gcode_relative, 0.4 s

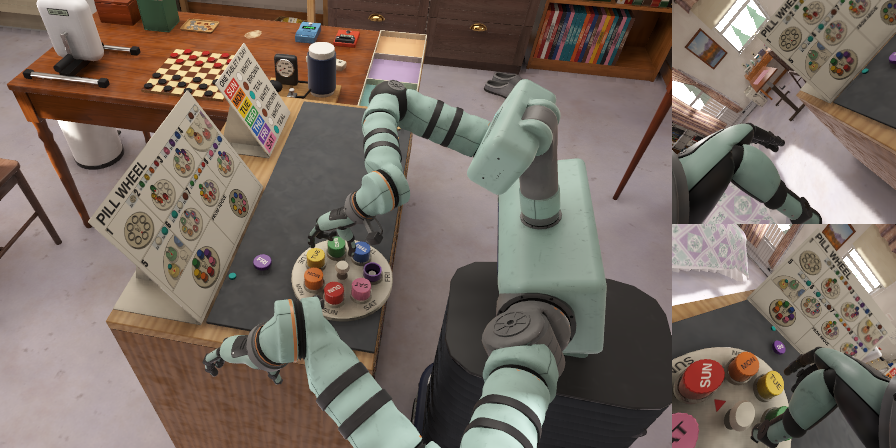R 483 27 87, 0 0 -100, 100 -4 0, 48, tips 13 -2 104, 13 80 104, 5 37 63. L 540 360 150, 0 -1 -100, -100 0 0, 81, tips 13 11 103, 18 -87 105, 3 -89 105. Camera 325 713 881, 15 -68 -72, -98 -22 1

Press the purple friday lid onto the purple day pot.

T1 G91 G1 X83.4 Y8.7 Z1.0 A0.0 B0.1 C5.7 S47.8
